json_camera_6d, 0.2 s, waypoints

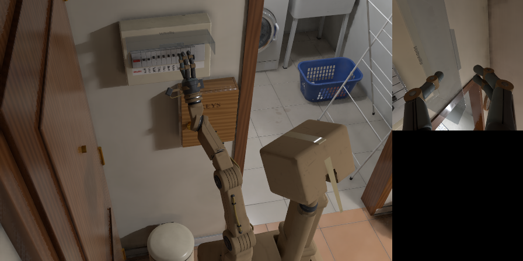R -42 -243 1408, -23 -97 -13, 29 6 -96, 48, tips 0 -31 122, 10 32 123, -10 32 123. Camera 2377, 0 -71 -70
{"arm": {"position": [-0.042, -0.243, 1.408], "rotation": [-0.931, 0.255, -0.262, 0.285, 0.057, -0.957], "gripper": 0.048, "thumb": [0.000, -0.031, 0.122], "index": [0.010, 0.032, 0.123], "middle": [-0.010, 0.032, 0.123]}}

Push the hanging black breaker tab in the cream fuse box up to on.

{"arm": {"position": [-0.026, -0.229, 1.448], "rotation": [-0.946, 0.226, -0.234, 0.244, 0.014, -0.970], "gripper": 0.050, "thumb": [0.000, -0.032, 0.122], "index": [0.010, 0.032, 0.123], "middle": [-0.010, 0.032, 0.123]}}
